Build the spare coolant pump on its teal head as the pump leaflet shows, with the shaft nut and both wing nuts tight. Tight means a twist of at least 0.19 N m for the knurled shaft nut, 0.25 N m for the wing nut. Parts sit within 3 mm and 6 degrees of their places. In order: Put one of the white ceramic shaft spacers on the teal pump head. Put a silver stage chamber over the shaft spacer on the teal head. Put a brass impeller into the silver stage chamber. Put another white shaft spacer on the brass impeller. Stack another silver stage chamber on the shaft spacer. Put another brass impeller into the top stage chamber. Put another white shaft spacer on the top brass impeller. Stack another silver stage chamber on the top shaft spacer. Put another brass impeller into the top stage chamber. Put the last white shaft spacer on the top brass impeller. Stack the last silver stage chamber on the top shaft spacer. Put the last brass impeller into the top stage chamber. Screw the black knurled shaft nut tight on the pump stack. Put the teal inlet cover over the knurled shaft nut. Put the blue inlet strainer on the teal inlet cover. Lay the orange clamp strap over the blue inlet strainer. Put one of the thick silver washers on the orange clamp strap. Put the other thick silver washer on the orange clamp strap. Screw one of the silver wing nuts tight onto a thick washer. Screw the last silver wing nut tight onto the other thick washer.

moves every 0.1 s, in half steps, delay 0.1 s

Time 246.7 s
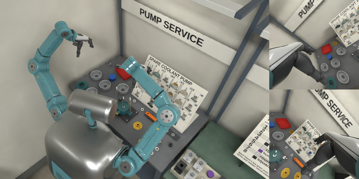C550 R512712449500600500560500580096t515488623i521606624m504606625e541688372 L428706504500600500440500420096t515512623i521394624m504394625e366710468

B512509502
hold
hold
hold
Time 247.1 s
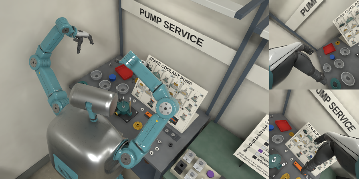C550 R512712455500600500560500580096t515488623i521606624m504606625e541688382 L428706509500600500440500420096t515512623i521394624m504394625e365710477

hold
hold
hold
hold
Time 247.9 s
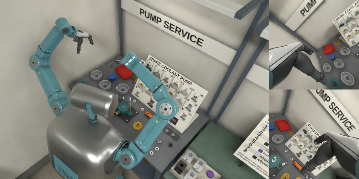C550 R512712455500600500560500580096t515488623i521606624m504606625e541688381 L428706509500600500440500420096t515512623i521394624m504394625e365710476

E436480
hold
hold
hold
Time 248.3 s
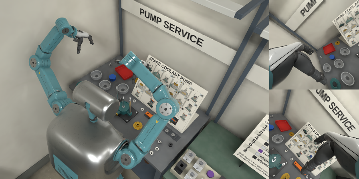C550 R512712455500600500560500580096t515488623i521606624m504606625e541688381 L428706509500600500440500420096t515512623i521394624m504394625e365710476

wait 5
Ri501500500
Ri502500500m501500500
Rm502500500
Rm502500500
Ri501500500
hold
hold
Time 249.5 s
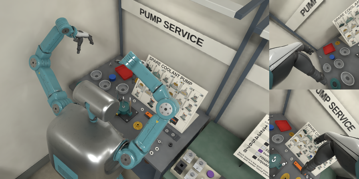C550 R512712455500600500560500580096t515488623i524605624m506606625e541688381 L428706509500600500440500420096t515512623i522395624m504394625e365710476

hold
hold
Li501500500
Li502500500m501500500
Lm502500500
Li502500500
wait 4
R501516502t500504501i500492501m500495500 L499514498
R504536505500496500500t500510501i500486501m500489500 L499530496500502500500
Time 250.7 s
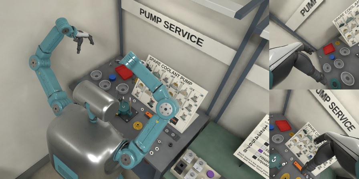C550 R512712455500600500560500580096t515488623i524605624m506606625e541688381 L428706509500600500440500420096t515512623i524395624m506394625e365710476

R508562507500490500500t500511501i500486500m500488500 L499554496500508500500
R512586509500482500500t500513500i500489500m500488500 L499576493500516500500
R513604510500478500500t500512500i500488500m500488500 L497594490500520500500
R511610511500474500500t500512500i500487500m500488500 L496602488500522500500
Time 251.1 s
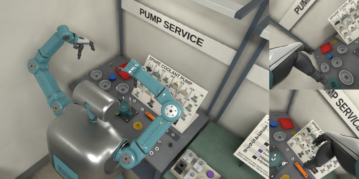C550 R514727456500600500552500585072t515503624i524587625m506591625e547693382 L427719508500600501434500425096t515512623i524395624m506394625e360718476

R511612511500474500500t500512500i500489500m500488500 L497604487499524498500
R513612510500474500500t500511500i500495500m500489500e542556498 L499604488497524500500
R513612510498476501500t500503500i500497500m500495500 L497604490498522501500
R513612510500476500500t500503500i500499500m500497500 L497604490500522500500
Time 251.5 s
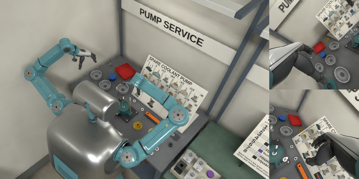C550 R516751459501600500535500594044t515517624i524575625m506576625e557705382 L427741505500600500422500437096t515512623i524395624m506394625e352732473

R511614511501474502500t500500499i500499500 L497604487499524498500
R513614510501474502500t500507499i500496499m500496499 L497604487499524498500
R513612510500474500500t500501500i500499500m500499500 L497604490500524500500
R513610510500476500500t500506500i500498500m500497500e517562502 L497604490500522500500e480536468
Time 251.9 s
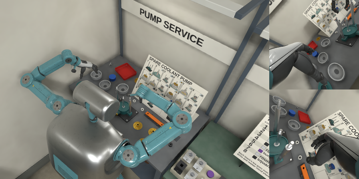C550 R519775461500600500517500599038t515520624i524572625m506573625e564720383 L426763503500600500413500452096t515512623i524395624m506394625e345742466

R511606511500476500500t500499500i500502500m500501500e513558500 L497604490500522500500e484534477
R510598510500478500500t500499500i500502500e508554504 L497602490500522500500
R508574507501486502500 L499598488500522500500
R505548503 L497588490500520500500
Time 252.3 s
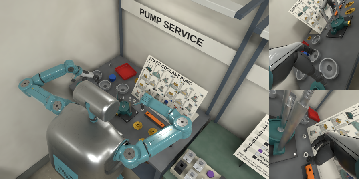C550 R521797463500600499501501600039t515520624i524574625m506574625e567732383 L426785501500600500406500466096t515512623i524395624m506394625e341748461

R503522500 L498564494500512500500
L499540496
L499520498
hold
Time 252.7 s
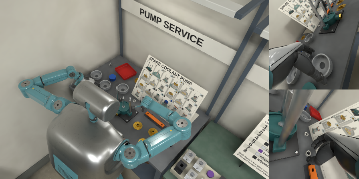C550 R522801463500600500500500600039t515520624i524574625m506574625e567736383 L426798499500600500404500474096t515512623i524395624m506394625e340749459

hold
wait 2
R501512502t500504500i500496500m500496500
R500524503
R498530501t500504500i500496500m500496500
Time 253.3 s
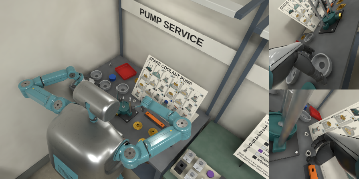C550 R522802463500600500500500600038t515521624i524573625m506573625e567737383 L425798499500600500404500473096t515512623i524395624m506394625e340749459

R500528500t500503500i500496500m500496500
R502520499t500503500i500496500m500496500
Rt500503500i500496500m500496500
Rt500503500i500496500m500496500
